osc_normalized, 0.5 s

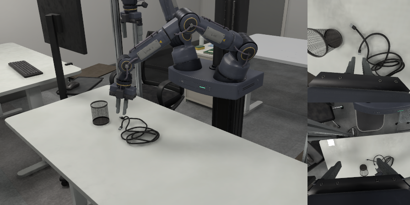R 386 -223 368, 0 0 -100, 0 100 0, 110. L 608 -63 89, 15 -8 -99, -50 85 -14, 21. Camera 1326 954 679, -61 -68 -41, -73 68 -4

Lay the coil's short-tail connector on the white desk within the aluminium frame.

[0.000, 0.000, 0.000, 0.000, 0.000, 0.000, -1.00, 0.006, -0.003, -0.013, 0.005, -0.013, 0.002, 0.63]
